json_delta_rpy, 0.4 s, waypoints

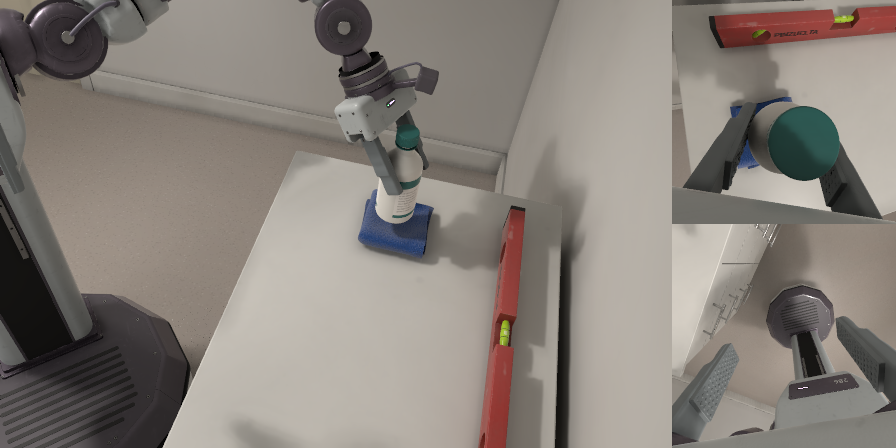R 375 43 310, 0 0 -100, 0 -100 0, 104. L 407 557 126, 53 20 -82, 37 -93 1, 55. Camera 885 126 742, -55 37 -75, 51 86 5

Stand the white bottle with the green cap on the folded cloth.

{"right": {"position": {"x": 0.8, "y": -0.5, "z": -0.2}, "rotation": {"roll": 0.1, "pitch": -0.1, "yaw": 0.0}}, "left": {"position": {"x": -0.1, "y": 1.1, "z": -11.9}, "rotation": {"roll": 0.2, "pitch": 0.1, "yaw": 0.2}, "grip": 0.44}}
